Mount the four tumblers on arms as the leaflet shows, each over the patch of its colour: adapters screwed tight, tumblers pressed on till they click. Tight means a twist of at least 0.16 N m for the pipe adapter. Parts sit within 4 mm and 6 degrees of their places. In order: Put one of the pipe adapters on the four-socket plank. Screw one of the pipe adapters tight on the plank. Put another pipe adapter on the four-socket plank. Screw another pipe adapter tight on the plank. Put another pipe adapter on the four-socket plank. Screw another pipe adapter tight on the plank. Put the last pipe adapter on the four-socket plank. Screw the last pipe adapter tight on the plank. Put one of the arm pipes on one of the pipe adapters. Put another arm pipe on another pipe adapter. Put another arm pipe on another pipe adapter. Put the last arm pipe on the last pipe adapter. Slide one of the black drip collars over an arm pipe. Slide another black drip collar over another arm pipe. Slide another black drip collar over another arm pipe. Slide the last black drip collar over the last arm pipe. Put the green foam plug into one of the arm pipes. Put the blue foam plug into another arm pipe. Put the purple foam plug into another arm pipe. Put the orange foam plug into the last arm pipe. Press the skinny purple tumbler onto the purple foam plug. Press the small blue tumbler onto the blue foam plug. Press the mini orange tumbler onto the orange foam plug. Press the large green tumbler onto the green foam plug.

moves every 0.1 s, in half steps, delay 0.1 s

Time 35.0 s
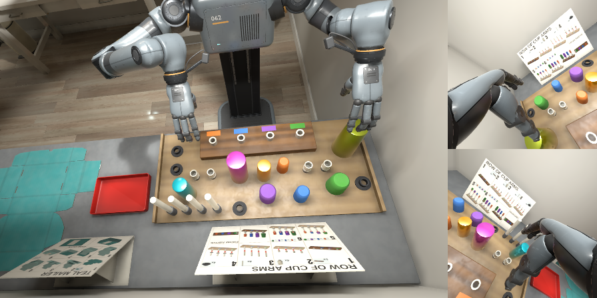C563 R454655350500600500503500400096t517487622i529606624m506607625r482607621e379641410 L567648346500600500496500600096t517513622i529394624m506393625r482393621e603663423

hold
B499500496
B495500485
B490500470
R495498504 L494498502 B486501454
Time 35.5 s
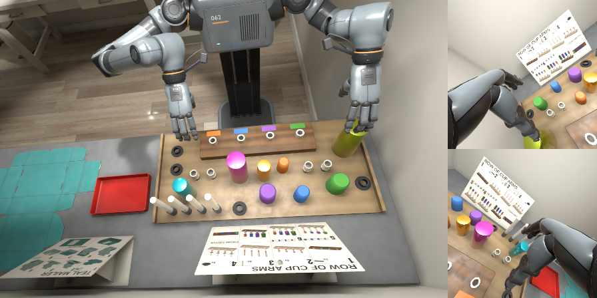C563 R452655352500600500501500400096t517487622i529606623m506607625r482607621e378641412 L564648345499600500498500600096t517513622i529394624m506393625r482393621e602663422

B482501442
B479501434
R499500503 L498498501 B477502429
B477502426
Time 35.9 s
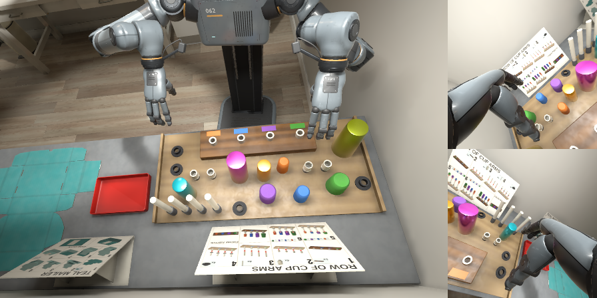C563 R430655369500600500483500401096t517487622i529606623m506607625r482607621e369641438 L539648342500600500516500599096t517513622i529394624m506393625r482393621e592663412

B477502428
B478502433
B480501439
B483501448
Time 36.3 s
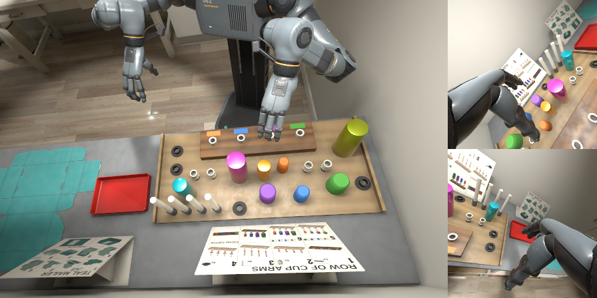C563 R408655394500600500463500407096t517487622i529606623m506607625r482607621e364641475 L510648345500600500537500593096t517513622i529394623m506393625r482393621e576663401

B487501460
L504502498 B491500474
R502502495 L503502497 B497500489
L505502496 B507500497
